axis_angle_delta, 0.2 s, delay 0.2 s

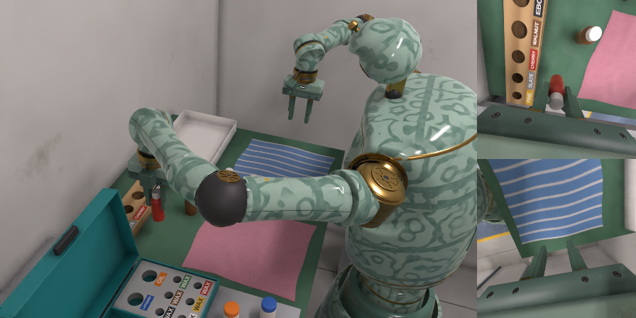R 388 -207 126, -1 7 -100, 100 7 -1, 38. L 575 295 111, -1 1 -100, -100 -9 1, 28. Base. Camera 93 1004 869, 30 -75 -60, -91 -40 5

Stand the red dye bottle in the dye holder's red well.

right position: 0.1 0.0 0.0; rotation: 0.50 0.86 0.00 0.1
left position: 8.6 -1.5 -0.1; rotation: 0.76 -0.64 0.07 0.6; gripper: 0.0
base: 0.0 0.0 0.0
